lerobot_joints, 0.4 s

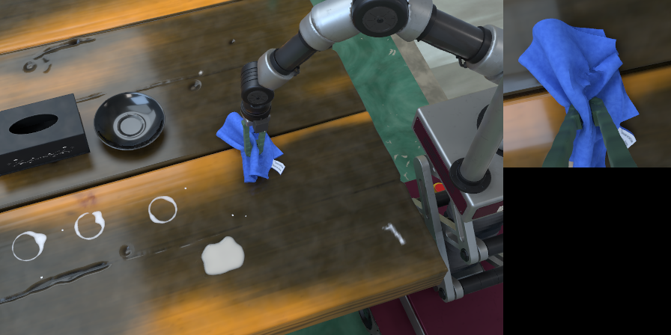R joints -64 58 4 87 -7 35 73, 266 540 780, 0 0 -100, 0 -100 0, 6. Torso joints 200. Camera -688 908 2354, 49 -19 -85, -32 -95 2
{"j1.pos": -64.5, "j2.pos": 57.9, "j3.pos": 4.0, "j4.pos": 87.3, "j5.pos": -7.2, "j6.pos": 34.5, "j7.pos": 72.6, "grip.pos": 6, "t1.pos": 200.3}

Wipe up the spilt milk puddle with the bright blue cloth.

{"j1.pos": -64.3, "j2.pos": 56.5, "j3.pos": 4.1, "j4.pos": 88.0, "j5.pos": -7.1, "j6.pos": 35.2, "j7.pos": 72.4, "grip.pos": 7, "t1.pos": 200.2}
